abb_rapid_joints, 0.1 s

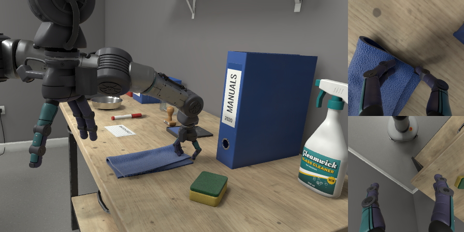R joints 139 -6 47 83 -28 -65 -37, 325 21 202, 0 0 -100, 0 100 0, 83, tips 0 -50 96, 8 49 97, -8 49 97. L joints 89 22 -50 40 46 -53 119, 367 498 16, -2 27 -96, 98 -20 -8, 31, tips 0 21 96, 8 -21 97, -8 -22 96. Torso joints 399. Camera 550 -258 337, -28 92 -26, 95 31 6
T_ROB_R: MoveAbsJ [138.5,-5.9,46.6,83.1,-28.2,-65.3,-36.6], vmax, fine, tool0;
T_ROB_R: g_MoveTo 83.2;
T_ROB_R: Set_thumb [0.0,-49.8,96.1];
T_ROB_R: Set_index [7.6,49.0,96.9];
T_ROB_R: Set_middle [-7.6,49.0,96.9];
T_ROB_L: MoveAbsJ [89.2,22.4,-50.1,39.7,45.7,-53.5,118.9], vmax, fine, tool0;
T_ROB_L: g_MoveTo 31.1;
T_ROB_L: Set_thumb [0.0,20.9,95.7];
T_ROB_L: Set_index [7.6,-21.3,96.5];
T_ROB_L: Set_middle [-7.6,-21.7,96.5];
Set_torso [398.6];

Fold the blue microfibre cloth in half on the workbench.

T_ROB_R: MoveAbsJ [138.5,-5.9,46.6,83.0,-28.2,-65.3,-36.6], vmax, fine, tool0;
T_ROB_L: MoveAbsJ [89.8,22.0,-49.9,41.4,45.8,-52.6,118.0], vmax, fine, tool0;
T_ROB_L: g_MoveTo 27.3;
T_ROB_L: Set_thumb [0.0,17.9,95.7];
T_ROB_L: Set_index [7.6,-19.3,96.5];
T_ROB_L: Set_middle [-7.6,-19.7,96.5];
